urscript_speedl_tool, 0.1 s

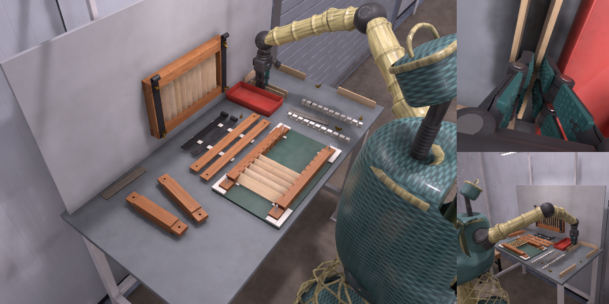R 160 1093 1634, 0 100 0, -62 0 -79, 11. Base. Camera 1127, 0 69 72, 100 0 0

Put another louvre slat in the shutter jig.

speedl(in_tool([0.000, 0.000, 0.000, 0.00, 0.00, 0.00]), a=5)
rq_move(230)
set_base([0.000, 0.000, 0.00])
